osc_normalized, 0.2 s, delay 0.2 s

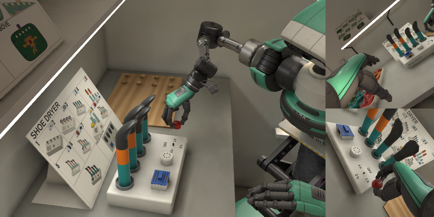R 487 -252 115, -1 -1 -100, 98 -19 0, 24, tips 15 27 124, 24 66 125, 7 66 125, -10 43 56, -22 42 50. L 553 246 203, 42 -46 -79, -52 59 -62, 96, tips 15 12 123, 21 -106 124, 4 -106 125, -13 -107 122, -28 -104 102. Base. Camera 1034 565 806, -43 -72 -54, -86 51 1

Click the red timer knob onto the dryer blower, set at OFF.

[0.072, 0.084, -0.040, 0.001, 0.007, 0.060, 0.81, 0.000, 0.000, 0.000, 0.000, 0.000, 0.000, 0.000, 0.000, 0.000, 0.000, 0.000, 0.000, 0.000, 0.000, 0.000, 0.000, 0.000, 0.000, 0.000, 0.000, 0.000, -1.00, 0.000, 0.000, 0.000, 0.000, 0.000, 0.000, 0.000, 0.000, 0.000, 0.000, 0.000, 0.000, 0.000, 0.000, 0.000, 0.000, 0.000, 0.000]
